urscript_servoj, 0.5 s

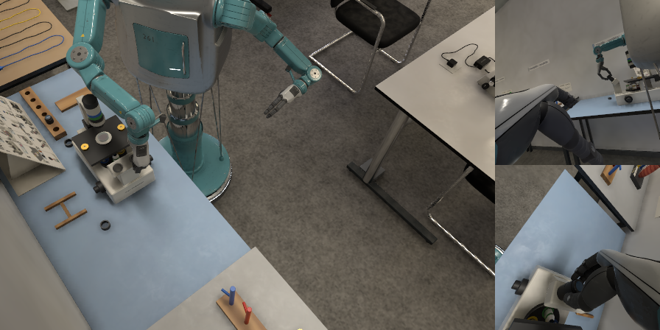R joints 74 -8 -86 58 56 -89 27, 465 29 225, -30 -51 -81, 73 42 -54, 27, tips 16 26 124, 22 67 125, 4 68 126. L joints -46 4 59 82 123 -94 -88, 45 399 150, 46 -58 -67, -83 -1 -55, 96, tips 15 12 123, 21 -106 124, 4 -106 125. Torso joints 423. Base. Camera 1173 556 1471, -54 -11 -84, -28 96 6
servoj([1.2981, -0.1446, -1.4955, 1.0051, 0.9851, -1.5613, 0.4687]) # right
rq_move(184) # right
set_thumb([0.016, 0.026, 0.124]) # right
set_index([0.022, 0.067, 0.125]) # right
set_middle([0.004, 0.068, 0.126]) # right
servoj([-0.8052, 0.0703, 1.0310, 1.4252, 2.1520, -1.6384, -1.5326]) # left
rq_move(0) # left
set_thumb([0.015, 0.012, 0.123]) # left
set_index([0.021, -0.106, 0.124]) # left
set_middle([0.004, -0.106, 0.125]) # left
set_torso([0.423])
set_base([0.000, 0.000, 0.0000])

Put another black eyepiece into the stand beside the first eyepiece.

servoj([1.2970, -0.1441, -1.4960, 1.0057, 0.9845, -1.5604, 0.4692]) # right
rq_move(143) # right
set_thumb([0.016, 0.018, 0.124]) # right
set_index([0.022, 0.075, 0.125]) # right
set_middle([0.004, 0.076, 0.126]) # right
set_base([0.000, 0.000, 0.0001])
